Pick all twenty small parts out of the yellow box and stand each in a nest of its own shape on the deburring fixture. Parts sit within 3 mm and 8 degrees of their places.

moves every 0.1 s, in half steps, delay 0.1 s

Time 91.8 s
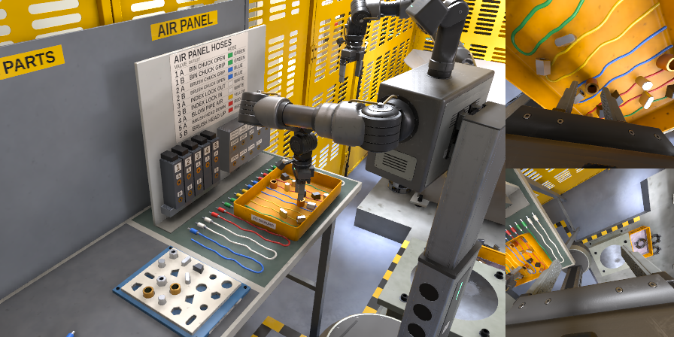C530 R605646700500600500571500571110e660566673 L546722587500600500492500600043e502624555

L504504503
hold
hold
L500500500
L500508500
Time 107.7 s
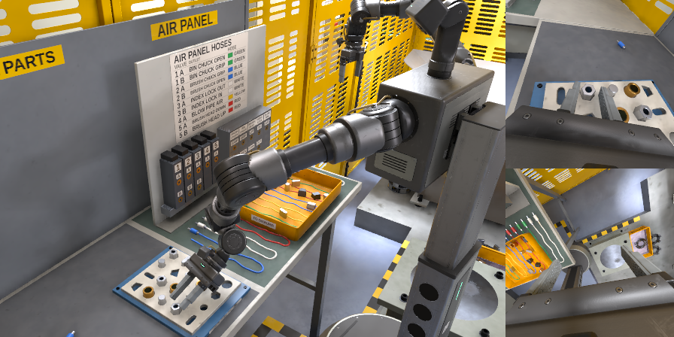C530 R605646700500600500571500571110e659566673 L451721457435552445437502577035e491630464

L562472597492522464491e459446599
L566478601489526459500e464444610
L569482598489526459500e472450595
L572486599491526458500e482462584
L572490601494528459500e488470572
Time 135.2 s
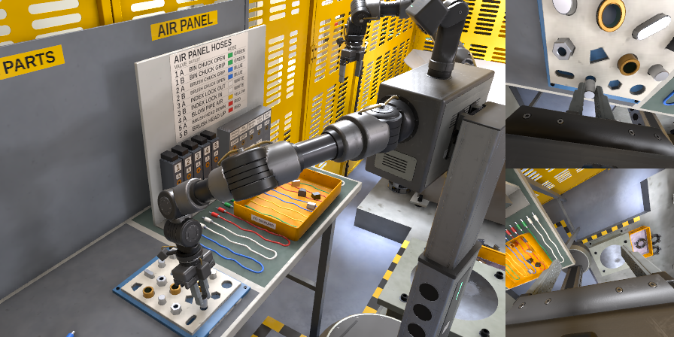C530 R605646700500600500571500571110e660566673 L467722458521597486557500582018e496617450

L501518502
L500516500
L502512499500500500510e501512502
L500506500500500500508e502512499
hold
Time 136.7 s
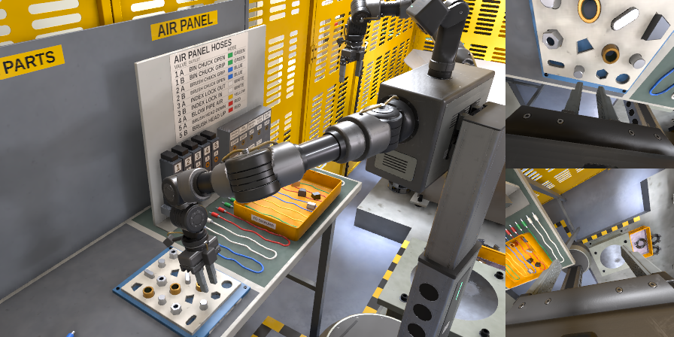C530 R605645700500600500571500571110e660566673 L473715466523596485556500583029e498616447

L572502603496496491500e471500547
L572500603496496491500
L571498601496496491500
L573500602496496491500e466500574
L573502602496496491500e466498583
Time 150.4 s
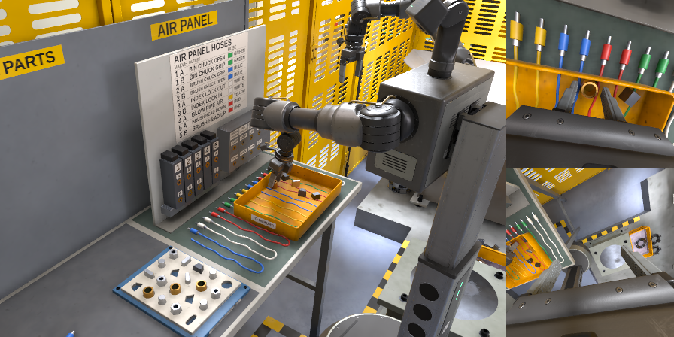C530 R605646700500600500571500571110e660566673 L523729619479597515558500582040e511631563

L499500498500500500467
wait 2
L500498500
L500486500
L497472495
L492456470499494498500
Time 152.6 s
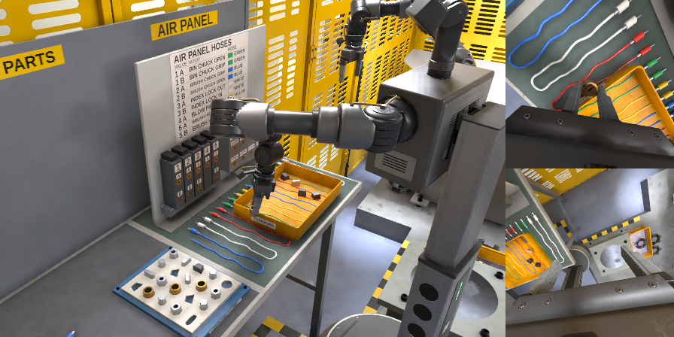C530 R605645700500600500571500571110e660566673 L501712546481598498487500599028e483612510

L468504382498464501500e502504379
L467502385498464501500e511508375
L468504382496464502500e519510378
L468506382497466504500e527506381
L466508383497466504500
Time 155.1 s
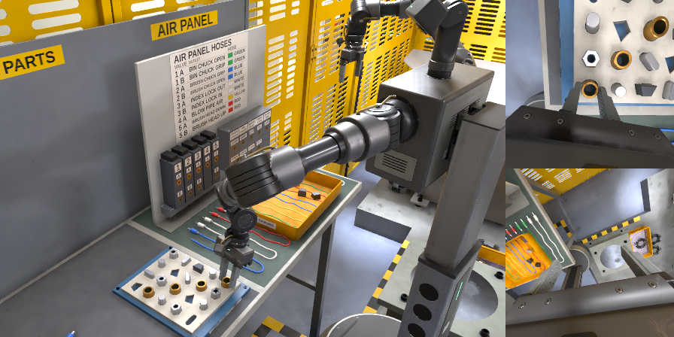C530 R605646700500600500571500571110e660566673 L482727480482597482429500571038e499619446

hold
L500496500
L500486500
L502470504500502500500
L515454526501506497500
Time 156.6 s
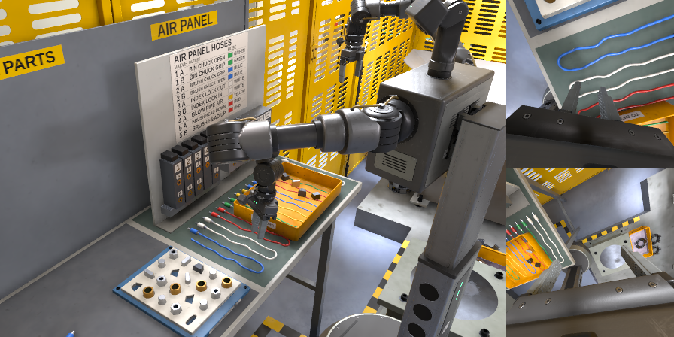C530 R605646700500600500571500571110e660566673 L506715524488599489461505592032e484617486

L561500613503528492500e504486647
L560500611503528492500e515492637
L562500610503528492500
L561500613503528492500
L560502611503528492500
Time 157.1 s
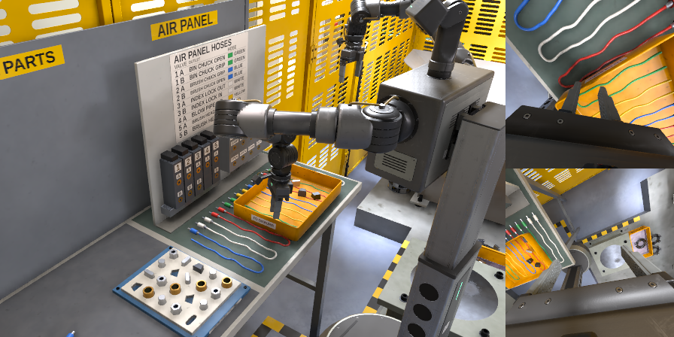C530 R605646700500600500571500571110e660566673 L521715551492599493484506599032e485617520

L560504611504528494500
L562506610504528494500e543510599
L560508611504528494500e548506595
L561510613505528493500e551508589
L560512611506528495500
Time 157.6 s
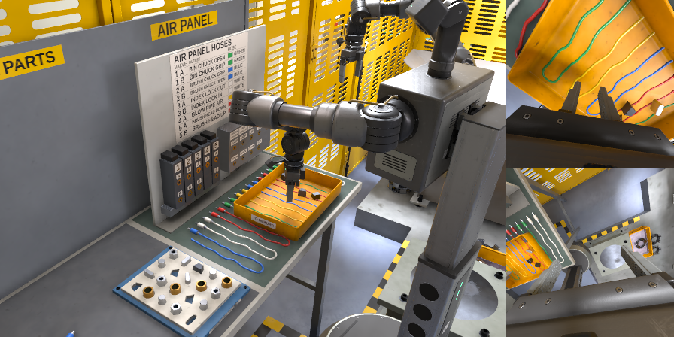C530 R605646700500600500571500571110e660566673 L536717578496600496508504600032e495619545

L558514607505528496500
L555520600505526496500
L549524589505520496500
L535524563504512498500
L520522537
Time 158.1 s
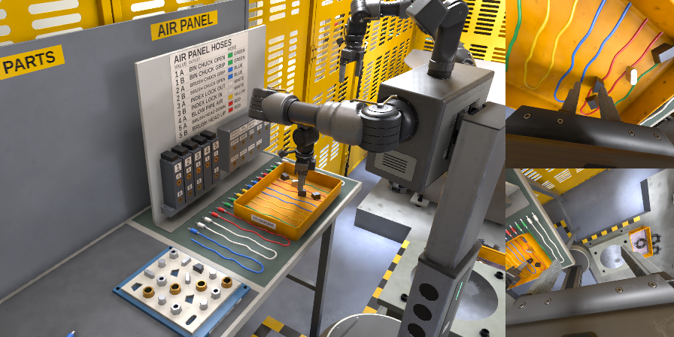C530 R605646700500600500571500571110e660566673 L549721602500600500528500596032e509623563

L506514513
L500506504502500499500
hold
hold
hold
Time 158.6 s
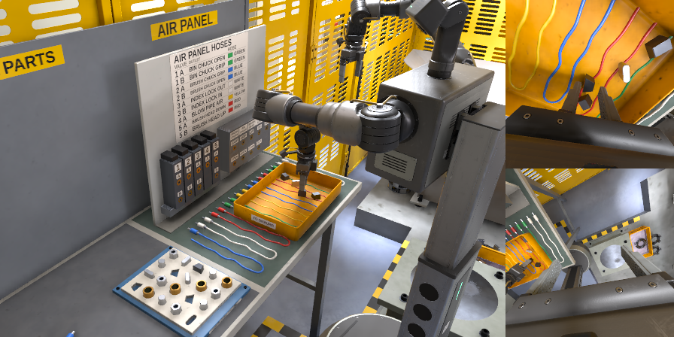C530 R605646700500600500571500571110e660566673 L550724605500600500529500596032e513626567

L501512497
L501526497
L500532496
L499524498
L500514500
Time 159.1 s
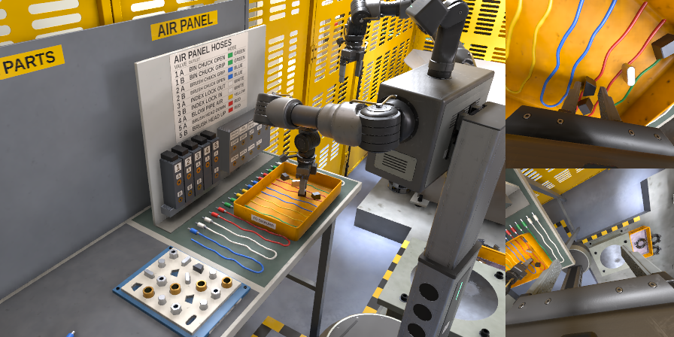C530 R605646700500600500571500571110e660566673 L551728605500600500529500596032e514629566

hold
hold
L500498500500500500467
hold
hold
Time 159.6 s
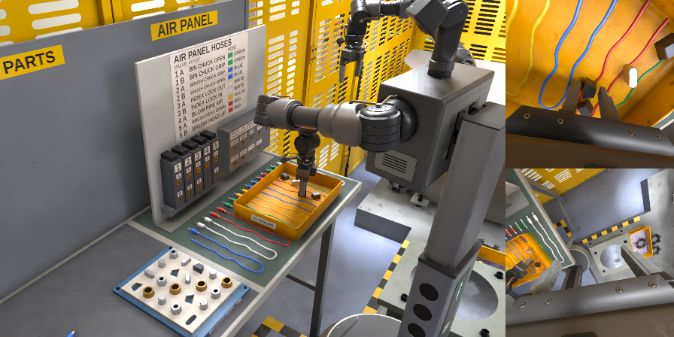C530 R605646700500600500571500571110e660566673 L551729605500600500529500596025e514630566

hold
L500498500
L499488498
L496472495500498500500e493474499
L477456475500492500500
L455448453500482500500
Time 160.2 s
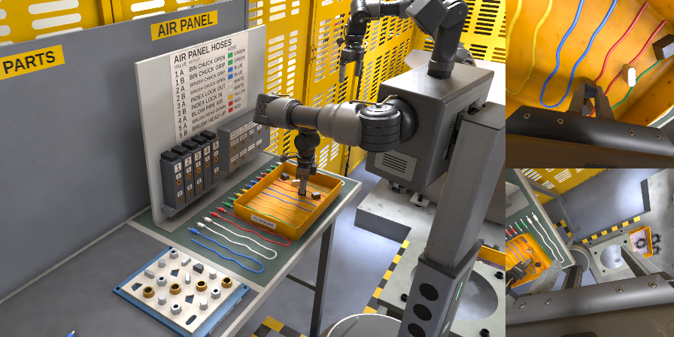C530 R605646700500600500571500571110e660566673 L550727604500600500529499596019e513628566

L436454431499472498500
L424462419499464498500
L421472414497462499500
L418476413498460501500e437474401
L418482413498460501500
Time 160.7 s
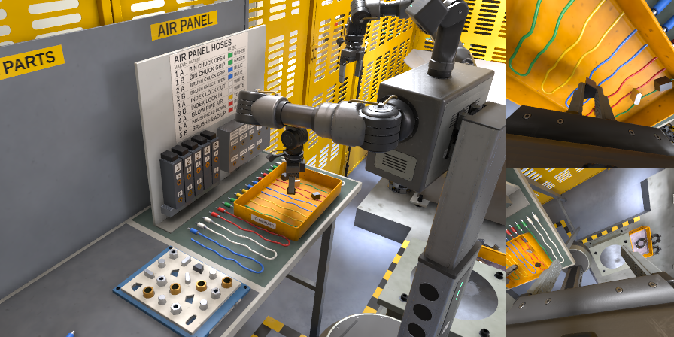C530 R604646700500600500571500571110e660566673 L535717589501600500506500600019e498621549

L420486412500460500500
L420488412500460500500
L418488411500460500500
L415492410498458501500e472484385
L418494411498458501500
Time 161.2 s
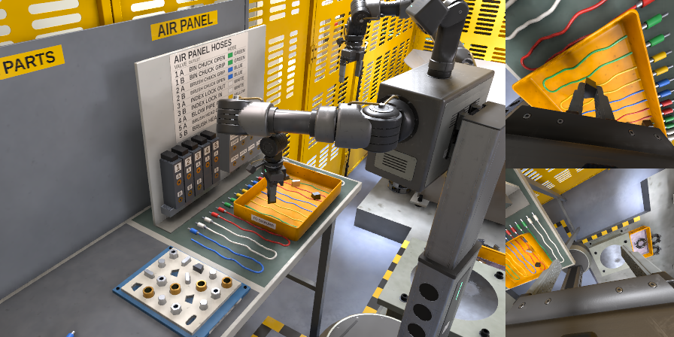C530 R605646700500600500571500571110e660566673 L513713566500600501469499595019e485616516

L418496413500460500500
L418496413500460500500
L418498411500460500500
L418498411500460500500e506494402
L418498411500460500500e511490406
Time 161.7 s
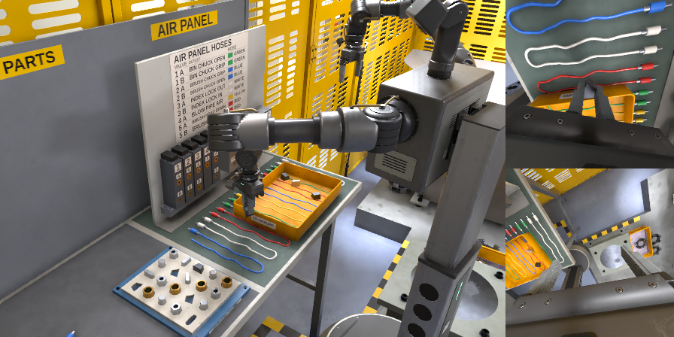C530 R605646700500600500571500571110e660566673 L495713547500600500442500581019e483615494

L418500413498460501500
L418500411498460501500
L416498412498458501500
L416498412501458502500
L418498411501460502500
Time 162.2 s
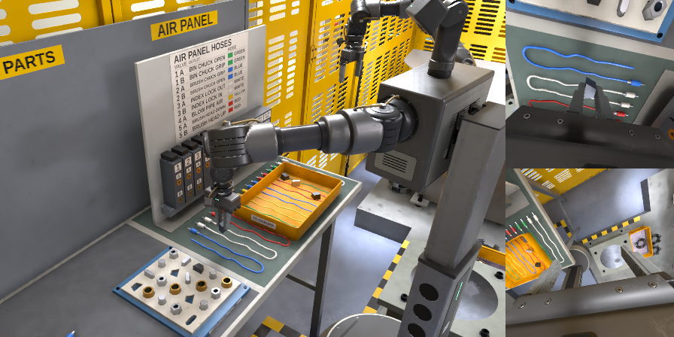C530 R605646700500600500571500571110e660566673 L475713525501600500418501557019e486614474

L419500410500460500500
L418500411498460501500e512498470
L418506413498460501500e506500484
L420514416499462503500e503506492
L429530425501468502500e497518504
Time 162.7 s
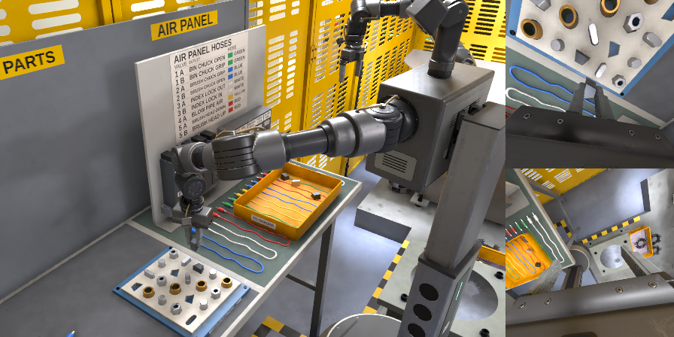C530 R605646700500600500571500571110e660566673 L455713504501600500403501526019e489614464

L444540438501476502500e493520514
L465542464498486501500e495520522
L483534484
L497520499
hold
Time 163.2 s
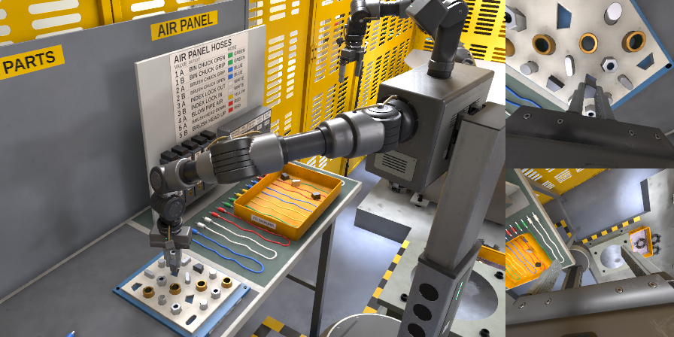C530 R604646700500600500571500571110e660566673 L443722491500600500400500508019e488619467

L503500501
hold
hold
L501506502
L501514502
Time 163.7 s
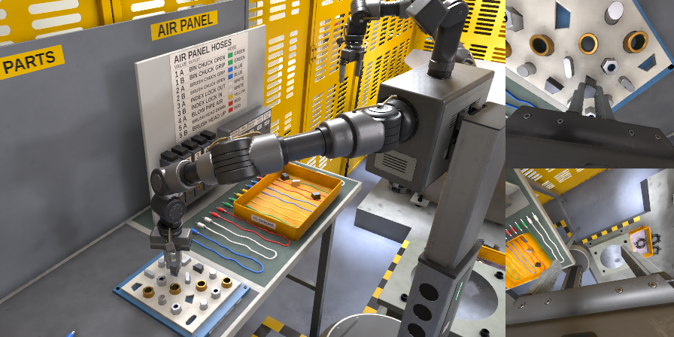C530 R605646700500600500571500571110e660566673 L443723491500600500400500508019e488619467

L501520502
L500518500
L500516500
L500512500501500502510
L500506500501500502508
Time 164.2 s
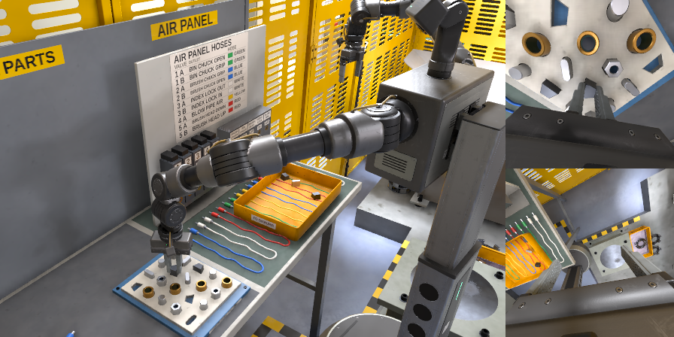C530 R605646700500600500571500571110e660566673 L443727491500600500400500508019e488622469

hold
hold
hold
L500488500
L504472503
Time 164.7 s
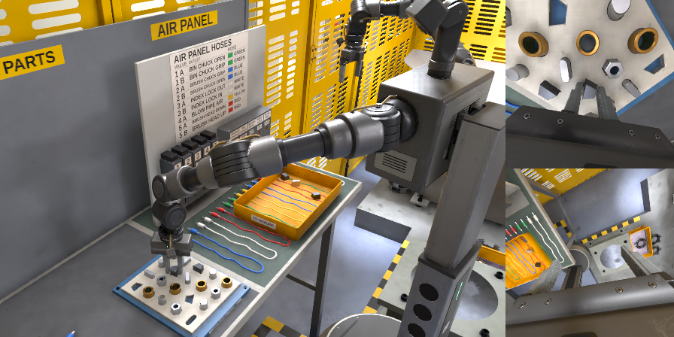C530 R605646700500600500571500571110e660566673 L443728491499600500400499508027e488622469

L516450519499504498500
L532438538501510497500
L548444563500518496500
L563460581502524495500
L572480594502528495500
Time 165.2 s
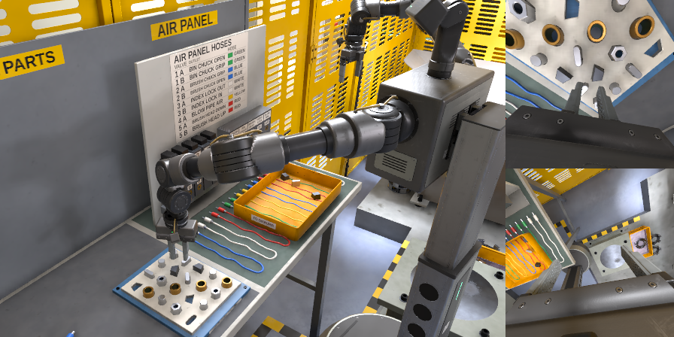C530 R605646700500600500571500571110e660566673 L448717498500600500401500514027e489617465

L574492595502528495500e490492529
L573500593502528495500e485494543
L574500595503528492500e485494552
L574500595503526492500
L574500595504526494500
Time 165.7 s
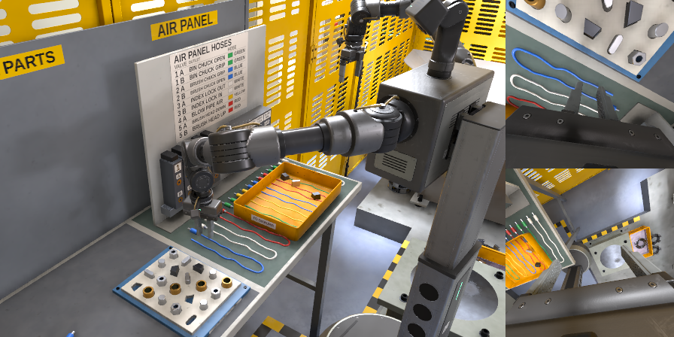C530 R605645700500600500571500571110e660565673 L466715520505600501407504537027e486615473

L574500595504528494500
L574500595504528494500
L574500595505528496500
L574500595505528496500e492504581
L574500595505528496500e496500588
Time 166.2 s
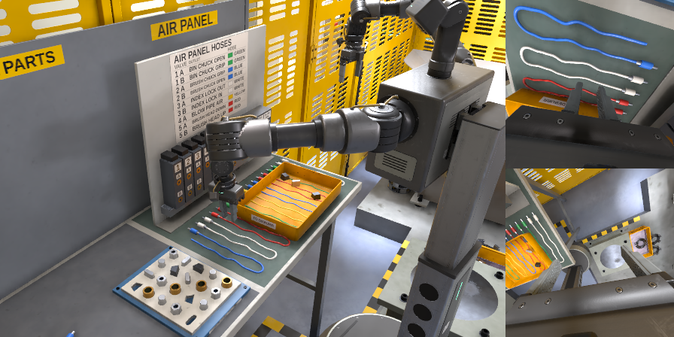C530 R605646700500600500571500571110e660566673 L484715543510600502418507557027e483616489

L573498596504526494500
L574498595504526494500
L574500595506526495500
L574500595506528495500
L573500593506528495500
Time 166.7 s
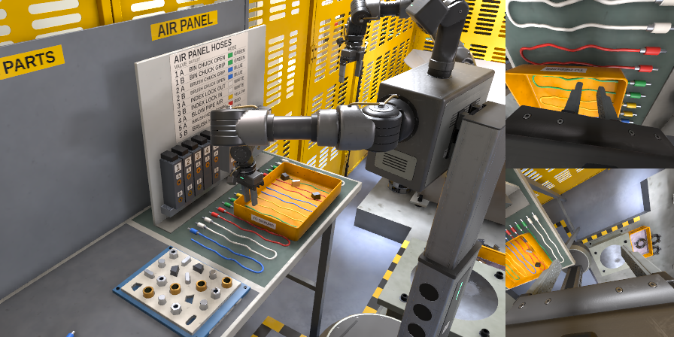C530 R605646700500600500571500571110e660565673 L502715567514599503434508574027e484618511

L573500593506528495500e523504595
L574498595506526495500
L572498594507526497500
L574498595507526497500
L573500593507526497500
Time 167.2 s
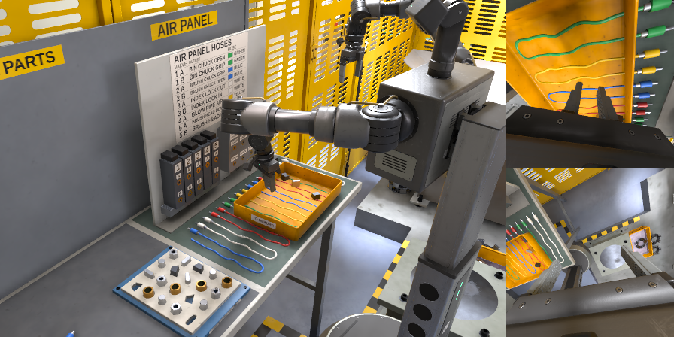C530 R605646700500600500571500571110e660566673 L520715589519598504453506588027e490620534

L574500595509528496500
L574504595509528496500e556506589
L573512593507526497500e564508587
L565526584507522497500e564518578
L553536570505516497500
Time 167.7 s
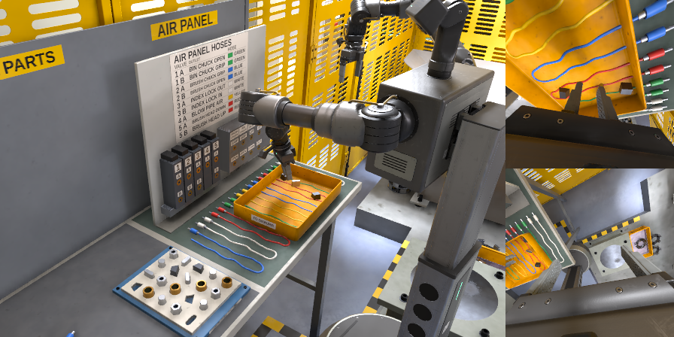C530 R605646700500600500571500571110e660566673 L538716612524597505474502597027e503622556

L534538544504510498500
L517530521
L504518505
hold
hold
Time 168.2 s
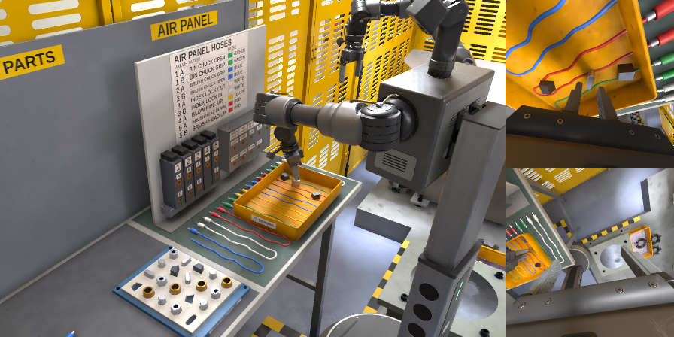C530 R605646700500600500571500571110e660566673 L546723622525597505482500598027e513628566

L500500500
hold
L500508500
L499520498
L501528497499498498500
